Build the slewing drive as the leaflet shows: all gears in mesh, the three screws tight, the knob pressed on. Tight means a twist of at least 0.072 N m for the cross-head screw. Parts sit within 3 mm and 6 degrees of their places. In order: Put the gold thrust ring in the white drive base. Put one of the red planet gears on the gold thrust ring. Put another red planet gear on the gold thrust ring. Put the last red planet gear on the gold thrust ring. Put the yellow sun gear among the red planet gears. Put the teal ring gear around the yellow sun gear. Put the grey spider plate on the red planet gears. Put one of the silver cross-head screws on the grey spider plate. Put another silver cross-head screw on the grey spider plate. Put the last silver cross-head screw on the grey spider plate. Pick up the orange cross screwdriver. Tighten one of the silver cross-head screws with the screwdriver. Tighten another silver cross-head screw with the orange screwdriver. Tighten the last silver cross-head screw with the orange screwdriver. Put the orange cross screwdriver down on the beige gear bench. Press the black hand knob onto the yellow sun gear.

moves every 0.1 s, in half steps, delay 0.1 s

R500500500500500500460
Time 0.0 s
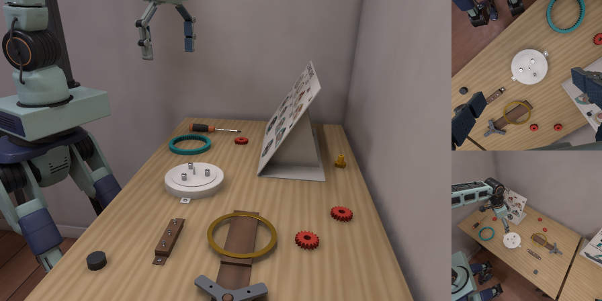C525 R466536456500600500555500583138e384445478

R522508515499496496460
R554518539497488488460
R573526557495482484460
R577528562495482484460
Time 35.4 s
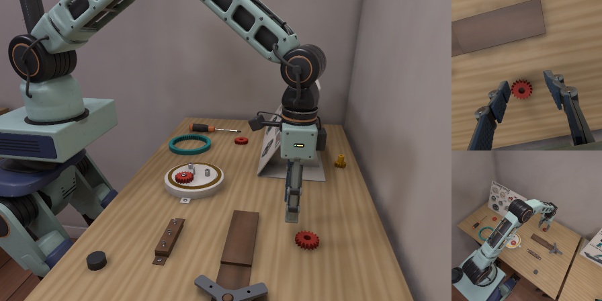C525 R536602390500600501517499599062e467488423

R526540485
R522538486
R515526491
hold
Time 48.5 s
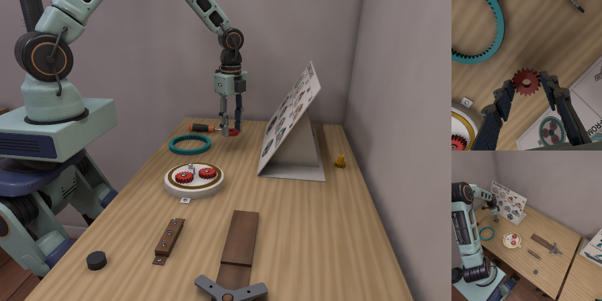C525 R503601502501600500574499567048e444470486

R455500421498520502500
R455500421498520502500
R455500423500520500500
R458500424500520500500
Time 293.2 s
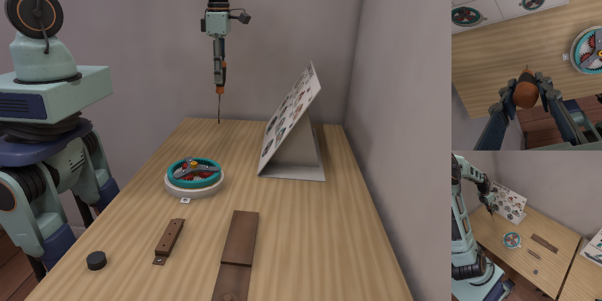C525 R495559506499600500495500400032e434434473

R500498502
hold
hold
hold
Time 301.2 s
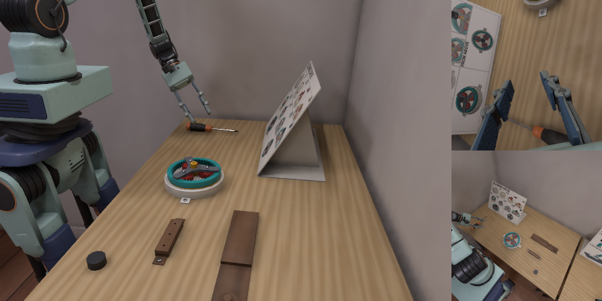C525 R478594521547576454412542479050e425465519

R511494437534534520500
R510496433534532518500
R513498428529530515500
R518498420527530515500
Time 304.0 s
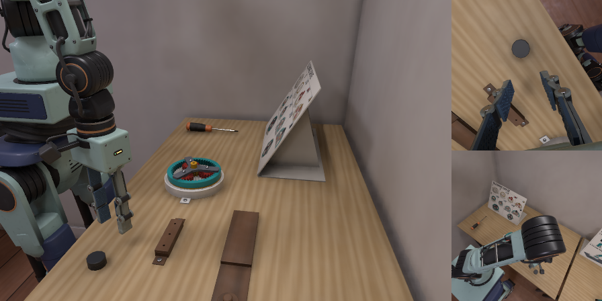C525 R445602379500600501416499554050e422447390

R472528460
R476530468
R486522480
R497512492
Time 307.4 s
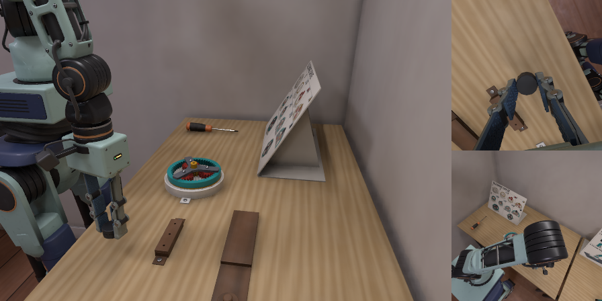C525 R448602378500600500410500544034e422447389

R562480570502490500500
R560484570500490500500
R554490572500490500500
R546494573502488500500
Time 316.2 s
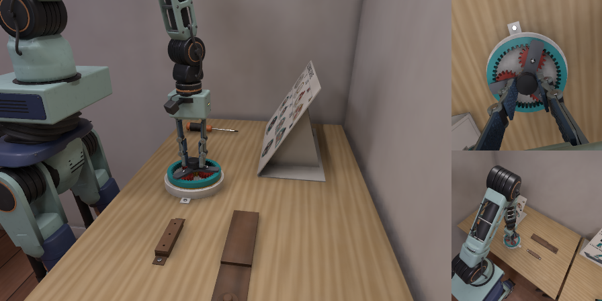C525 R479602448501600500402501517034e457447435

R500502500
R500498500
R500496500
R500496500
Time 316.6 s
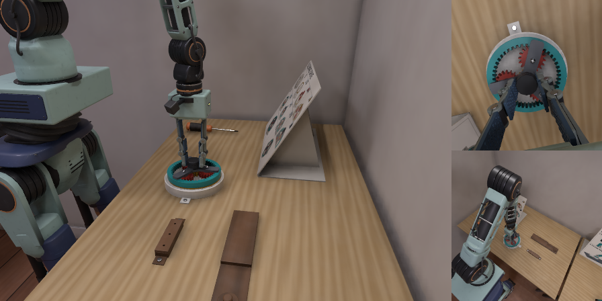C525 R479602448500600500401500517034e457447435

hold
hold
R500498500
hold
hold
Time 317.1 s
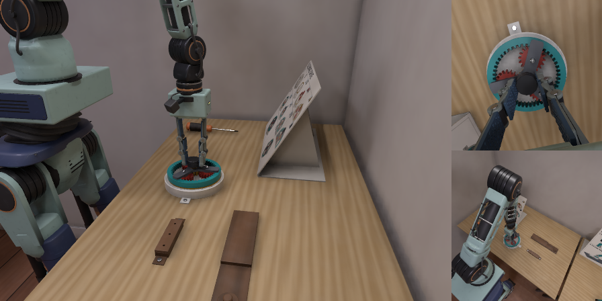C525 R479602448500600500401500517034e456447434

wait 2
R500504500
R500508500
R500510500
R500512500
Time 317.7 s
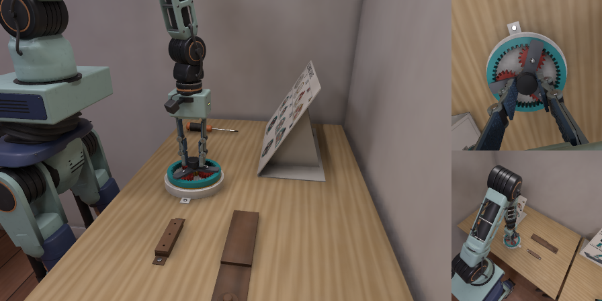C525 R479602448500600501401500517034e457447435

R500518500
R500522500
R500524500
hold
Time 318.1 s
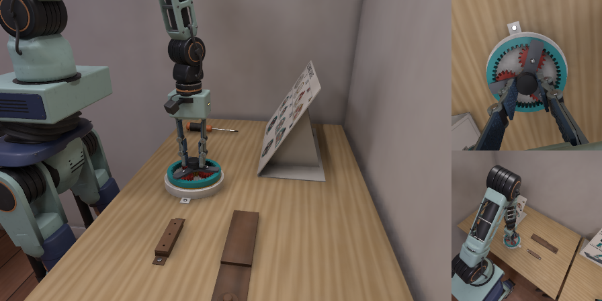C525 R479602448501600500401501517034e457447436

hold
R500518498
R500512498
R500506500
R500502500500500500518
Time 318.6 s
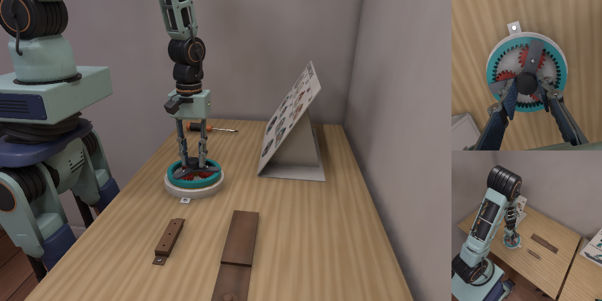C525 R479602448501600501401500517034e457447435

R500500500
hold
hold
hold
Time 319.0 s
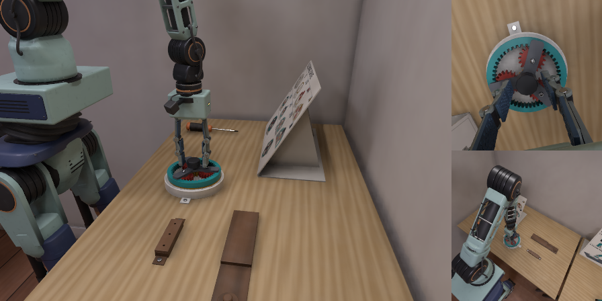C525 R479602448501600501401500517052e457447435

hold
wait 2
R500464500500500500524
R498428500500500500540
R499414506500500500539
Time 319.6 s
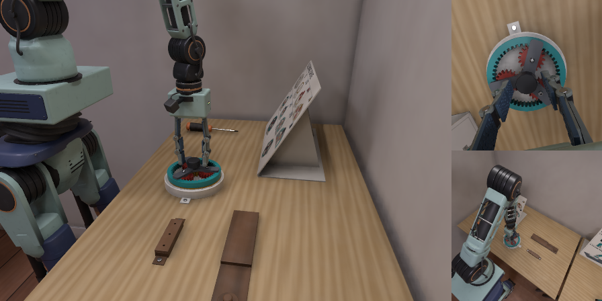C525 R479599448500600501402500517058e454445434

R503418514
R505422517
R503426516
R502452510
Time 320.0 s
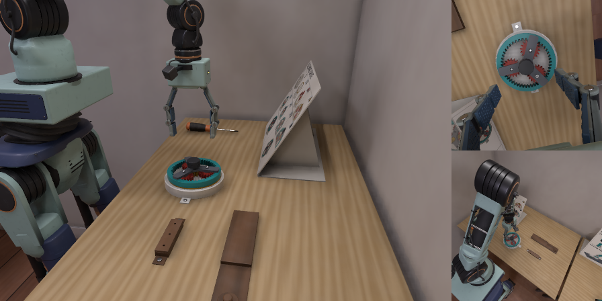C525 R480581450501600500402501517097e439434429

R501480504
hold
hold
hold
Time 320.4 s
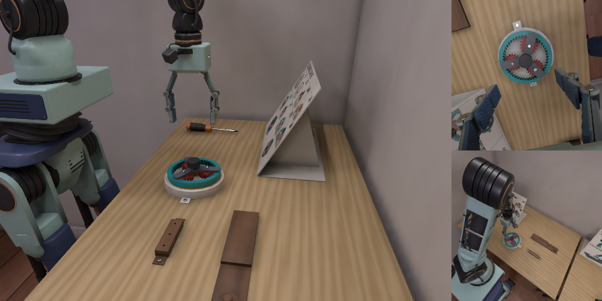C525 R480574451501600500401501517097e434431429

hold
hold
hold
hold
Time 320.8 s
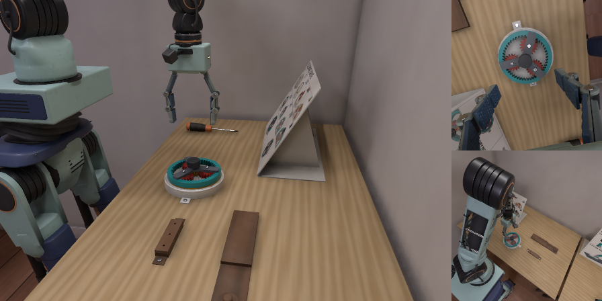C525 R480574451500600501401500517097e434431429

hold
hold
hold
hold
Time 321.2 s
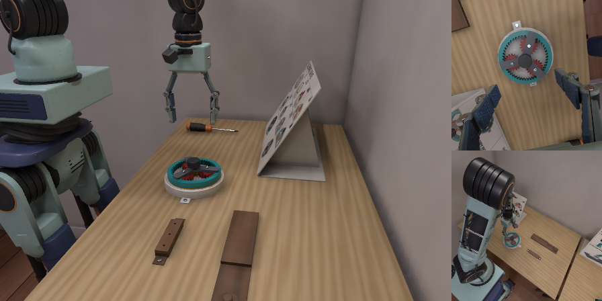C525 R480575451500600501402500517097e434431429

done
